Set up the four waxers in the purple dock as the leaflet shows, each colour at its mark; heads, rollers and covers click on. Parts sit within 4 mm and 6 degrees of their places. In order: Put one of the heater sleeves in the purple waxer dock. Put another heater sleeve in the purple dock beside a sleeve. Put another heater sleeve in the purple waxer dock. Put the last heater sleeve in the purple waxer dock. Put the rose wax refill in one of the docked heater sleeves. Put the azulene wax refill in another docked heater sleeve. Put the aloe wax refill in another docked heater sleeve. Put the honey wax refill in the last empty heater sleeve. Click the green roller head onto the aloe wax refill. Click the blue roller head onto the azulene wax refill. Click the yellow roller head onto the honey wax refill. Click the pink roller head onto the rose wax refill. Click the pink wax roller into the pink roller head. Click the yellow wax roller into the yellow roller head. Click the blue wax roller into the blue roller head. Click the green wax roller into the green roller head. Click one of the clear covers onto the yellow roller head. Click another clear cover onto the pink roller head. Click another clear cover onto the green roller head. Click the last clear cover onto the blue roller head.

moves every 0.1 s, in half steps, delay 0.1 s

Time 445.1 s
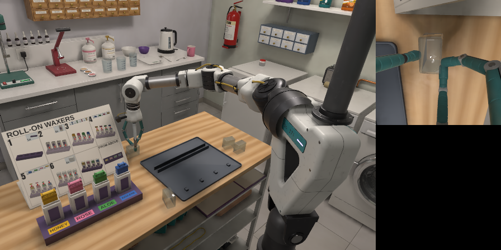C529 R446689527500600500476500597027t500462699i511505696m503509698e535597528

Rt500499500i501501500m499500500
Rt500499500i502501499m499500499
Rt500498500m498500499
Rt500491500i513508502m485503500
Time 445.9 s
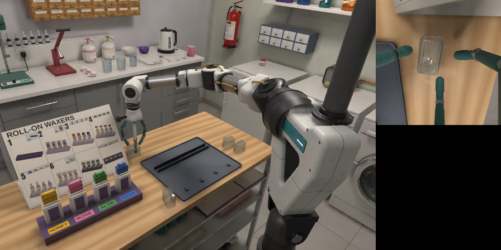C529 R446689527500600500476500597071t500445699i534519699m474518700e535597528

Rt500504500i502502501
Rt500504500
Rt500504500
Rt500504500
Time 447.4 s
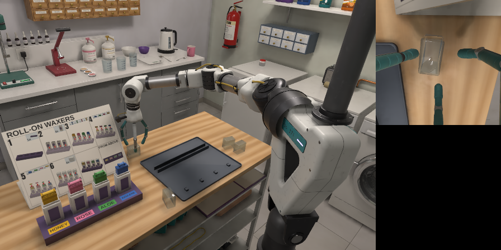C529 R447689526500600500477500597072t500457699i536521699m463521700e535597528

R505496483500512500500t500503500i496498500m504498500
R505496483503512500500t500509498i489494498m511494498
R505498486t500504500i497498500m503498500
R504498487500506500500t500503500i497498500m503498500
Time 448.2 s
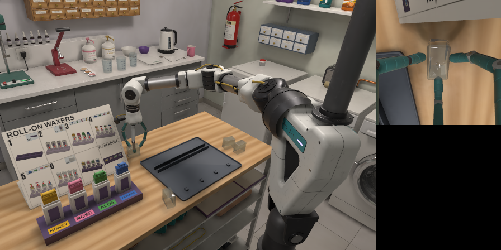C529 R447689523500600500487500599045t500470699i525514698m475514699e535597528

hold
Rm495503501
hold
hold
Rt500504500i497498501m504498500
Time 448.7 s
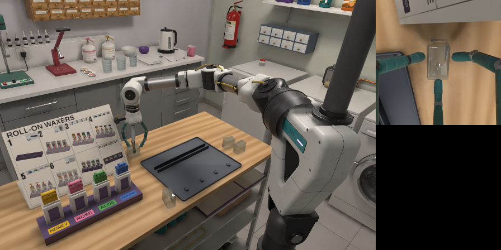C529 R447689522500600501487500599051t500468700i527516699m472516699e535597528

hold
Rt500501500i500499500m501499500
Rt500507498i492495498m508496498
Rt500501500i499499500m501499500
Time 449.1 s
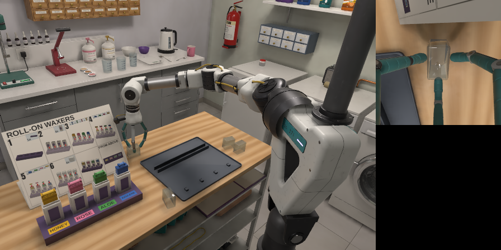C529 R447689522500600501487500599045t500471700i525515700m475514699e535597528

hold
Rt500503500i496497499m504498500
Rt500512497i485491496m514492496
Rt500519494i477487492m523487492
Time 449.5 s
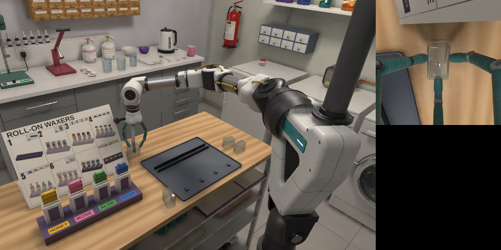C529 R447689522500600501487500599039t500474699i523513699m478513699e535597528

Rt500519494i476486491m523486491
Rm522487492
Ri477485491
hold
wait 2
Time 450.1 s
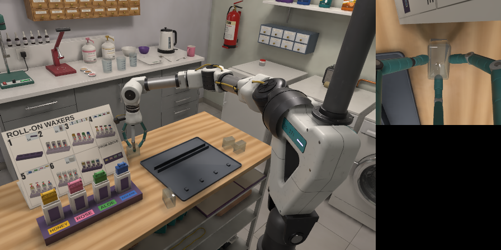C529 R447689522500600501487500599035t500476698i521513699m480512699e535597528

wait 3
R503492497
R503484497
R506470497
R511452494t500517495i477484491
R515430489
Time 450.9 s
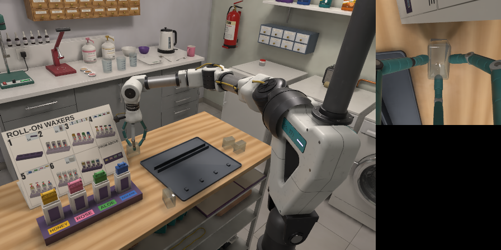C529 R447686522500600501487499599035t500476698i521513699m480512699e535596528

R518410484
R518406471
R519410455
R514420437499498499500
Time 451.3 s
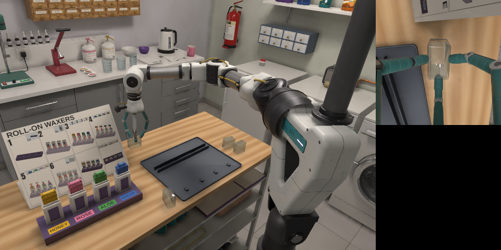C529 R450672519500600501487499599035t500476698i521513699m480512699e539591530

R510428423
R510434415499498499500
R510436412500498500500e484492494
R509438409e478492491
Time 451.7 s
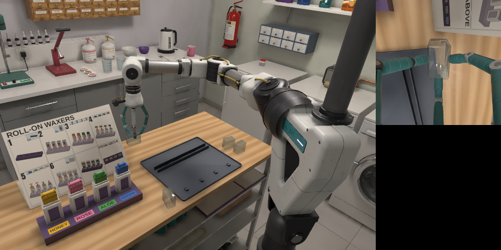C529 R452659505500600500486500599035t500476698i521513699m480512699e538589530

R509440409499498499500
R507442409499498499500i478483491
R504442409497496500500
R495452407
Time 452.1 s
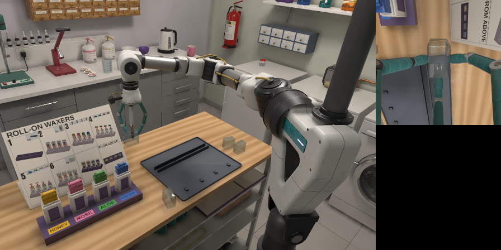C529 R453649489500600500484500599035t500476698i521512699m481512698e533588528

R487464404
R474478401500498500500
R466484400501496499500
R462488399
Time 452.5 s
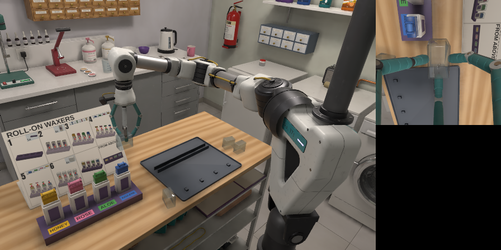C529 R449643472500600499483501599035t500476698i522512699m481512698e523590522

R462488399500496500500
R461488400
R459488402e436490440
R453492406499498501500e437480438
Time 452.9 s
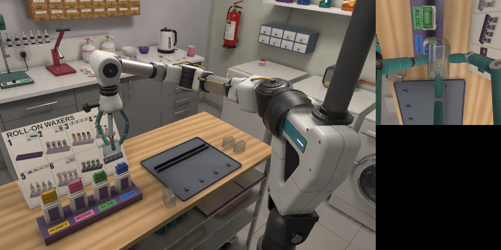C529 R442641454500600500481501598035t500476698i522512699m481512698e509592511

R444494412500498503500e440482432
R438498420e441492425
R431498424e442492421
R427502426501498501500
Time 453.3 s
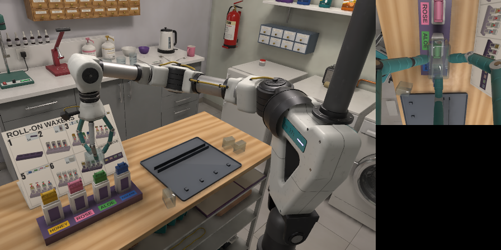C529 R431641439500600500480500598035t500476698i522512699m481512698e497589498

R424500426
R424498426
R426500430502500504500
R432504436
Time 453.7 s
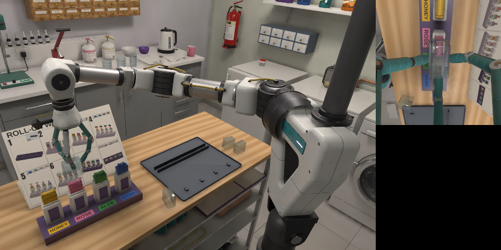C529 R416641426501600500479500598035t500476698i522512699m481512698e487587481

R437508441
R449510452500498503500
R461510462
R476510476
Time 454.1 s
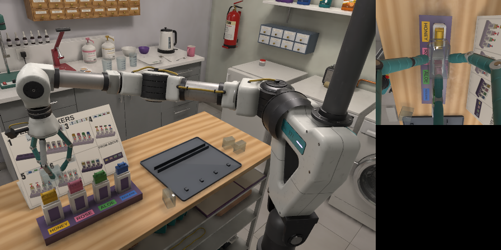C529 R405643416500600501479499598035t500476698i522512699m481512698e481584464

R485508484t501516495i476484490m519487492
R492504490
hold
hold
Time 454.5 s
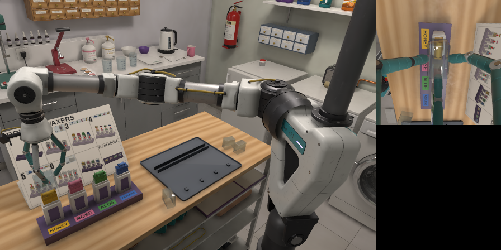C529 R401645413500600501478499598035t500475698i521512699m481511698e479584458

Rt501518495i478484491
hold
R503498497
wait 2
R504500498500502500500
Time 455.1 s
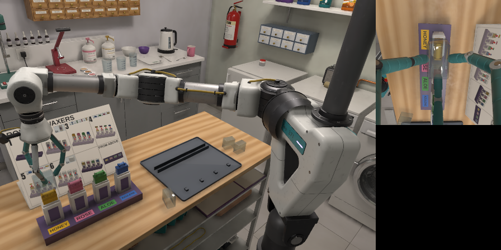C529 R401645413499600501478499598034t500475698i521512699m481511698e479584458

R503502500
R503506500500504500500
R503506500
R504506498
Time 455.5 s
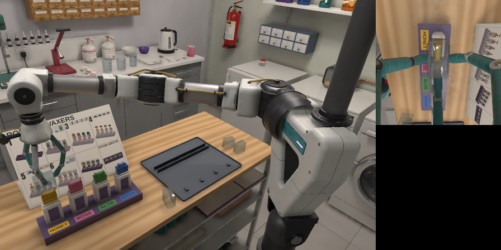C529 R401646413499600501480499598034t500475698i521512699m481511698e479584458

R503506500501502499500
R504508501
R504510498
R504510498
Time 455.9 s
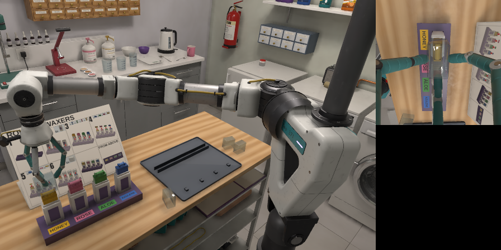C529 R401648413500600501481499598034t500475698i521512699m481511698e479585457

R504510498
R504510498
R503510497
R501510499t501518495i477483490m519489493
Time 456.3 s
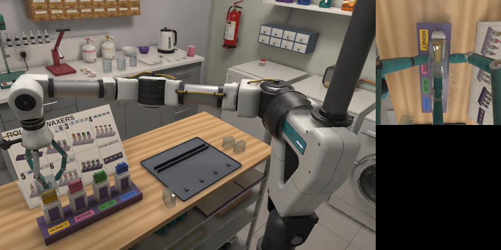C529 R401651413500600501481499598034t500475698i521512699m481511698e479586457

R503510497
R504512498
R504512498
R503512500
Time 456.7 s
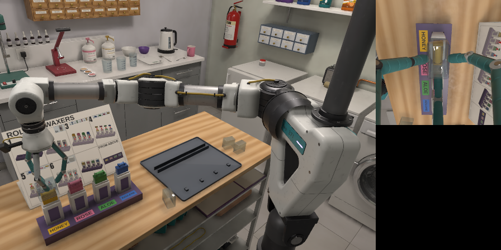C529 R401653413500600501481499598034t500475698i521511699m481511698e479587457

R503510500
R504510498
R504510498
R504508498t501518495m518488493
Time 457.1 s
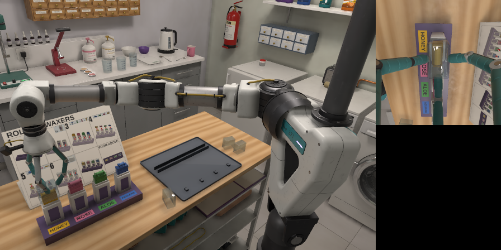C529 R401656413500600501481499598034t500475698i521511699m481511698e479589457

R501504499
R503504497
hold
R504502498
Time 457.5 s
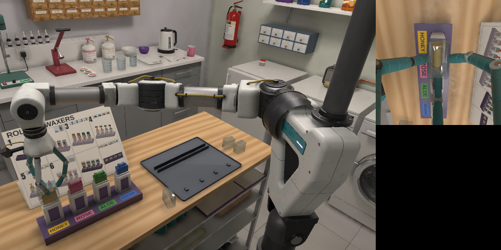C529 R401657413500600501481499598034t500475698i521511699m481510698e479589457

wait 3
Rt501518495m517489493
hold
hold
R504498498
hold
R504500498
hold
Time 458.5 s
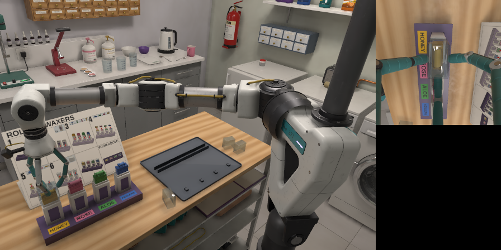C529 R401658414500600501481499598035t500475698i521511699m481510698e480590457

R504500498
R504500498
R504502498
hold
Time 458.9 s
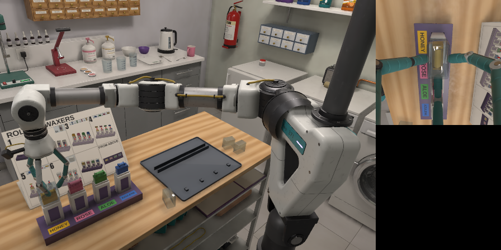C529 R401658414500600501481499598035t500475698i521511699m481510698e480590457

R504502498t501518495i477482490m517490494
hold
hold
hold
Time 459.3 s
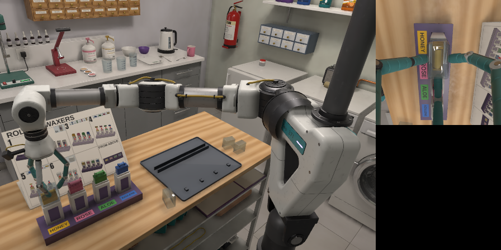C529 R401659414500600501481499598035t500475698i521511699m481511698e480591458

hold
R504498498
R504500498
hold
R501500499t501518495m516489494
R503500497
R503502497
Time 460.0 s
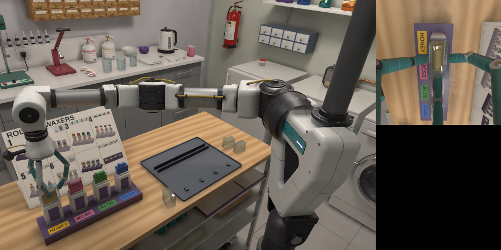C529 R401660414500600501481499598035t500475698i521511699m481511698e480591458

R504502498t501518496
Rt501518495
R503502500
R503504500
hold
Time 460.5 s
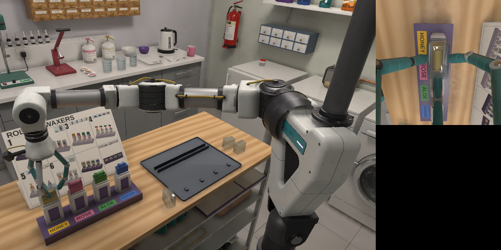C529 R401660414500600501481499598035t500475699i521511698m480510698e480591457

R503506497
hold
R503508497t501517496i478482491m516490495
Rt501517496
R503510500t501518496
R501512499t501518495
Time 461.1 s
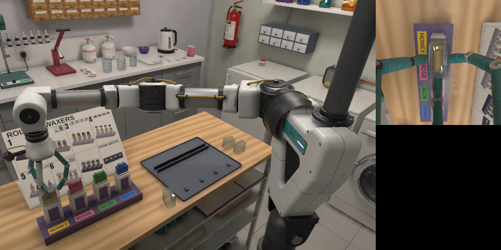C529 R401660414500600501481499598035t500475699i521511698m480510698e480591457

hold
R503514497
Rt501517495i479482491
R501516499
hold
R501516499
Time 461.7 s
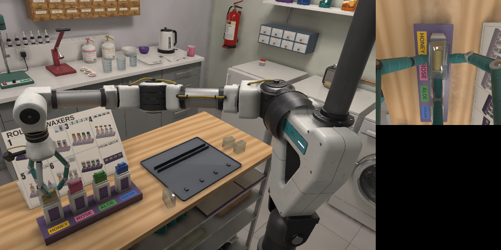C529 R401660414500600501481499598034t500475698i521511698m480510698e480591457

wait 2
R501512499
R501508499
R503504497
R503502497
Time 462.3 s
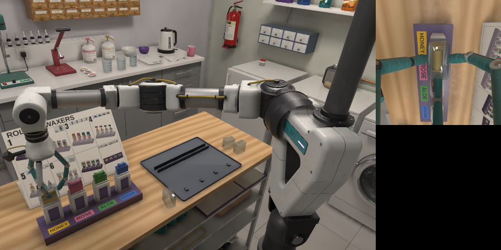C529 R401660414500600501481499598034t500475698i521511698m480510698e480591457

R504498498
R504496498
R504494498
hold
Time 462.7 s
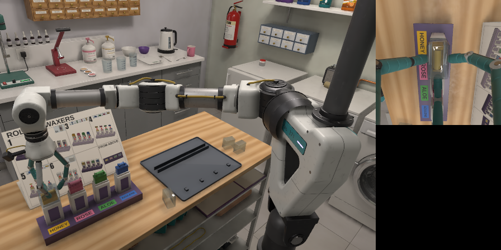C529 R401660414500600501481499598035t500475698i521511698m480510698e480591457

R504492498
Rt501518496i478481491
hold
Rt501519495i477481490m515491495
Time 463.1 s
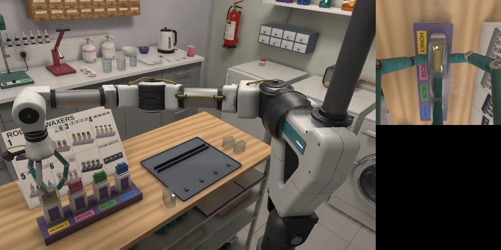C529 R401660414500600501481499598035t500474699i521510698m481510698e480591457

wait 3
R504496498
R504498498t501515496i483486493m511493496
Rt500505499i494495498m504498499
Rt500499500i501500500m499500500
Rt500499500i501500500m499501500
Rt500498500i501500500m498501500
Rt500498500i501501500m498501500
Rt500497500i503501500m497501500
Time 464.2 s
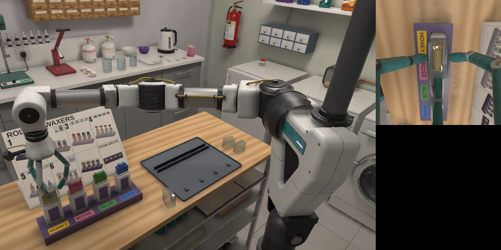C529 R401660414500600501481499598041t500471699i524512699m478512699e480591458

Rm498501500
Rt500500499
Rt500501500m499501500
Rt500500501i501502500m497502500
Rt500499501m497503501
hold
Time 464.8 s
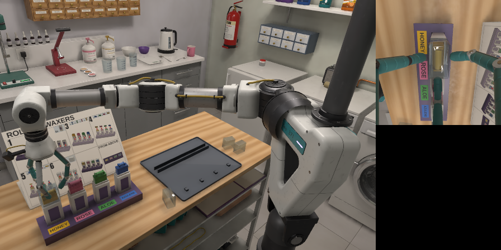C529 R401660414500600501481499598046t500470699i527513699m475513699e480591458

Rt500499500
Ri500501501
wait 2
R503476500t500499500i501501500m499501500
R507456504
R525440517500502503500
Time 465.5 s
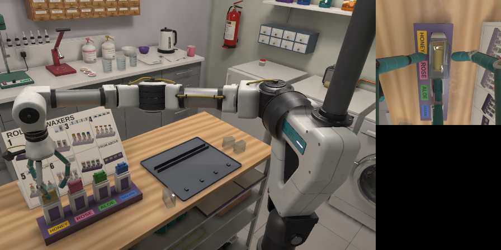C529 R401659414500600501481499598050t500469700i527516700m473516700e480591458

R544442535
R567456555500504500500
R584474568499504499500
R595488577500506497500
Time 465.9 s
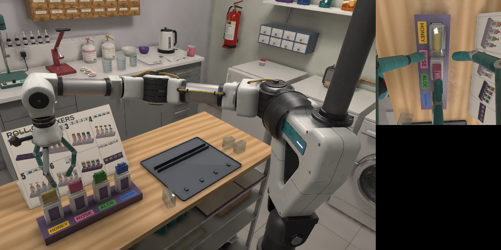C529 R407650419498600501482499598052t500468700i528516700m472516700e482588469

R596494581499506499500
R598496583
R596496581500504497500
R596494581500504497500
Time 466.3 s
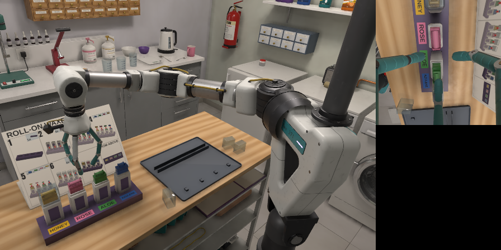C529 R424648434498600501486499599052t500468700i528516700m472516700e492591491

R596494581500506497500
R598494583500506497500
R596494581500506497500
R595498580
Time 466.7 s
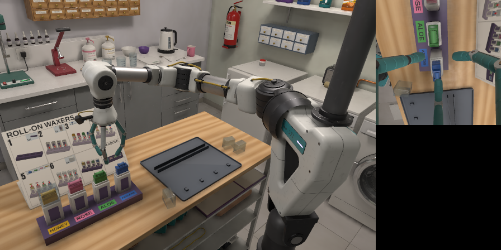C529 R441648449499600500489499599052t500468700i528516700m472516700e506591509

R596502579499504499500
R596504579499506499500
R599504578
R599508578501506499500
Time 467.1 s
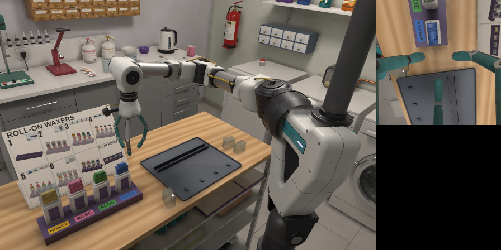C529 R458648464498600500492500600052t500468700i528516700m472516700e525589524

R599508578
R600510577501506499500
R599510576
R599510576499506499500
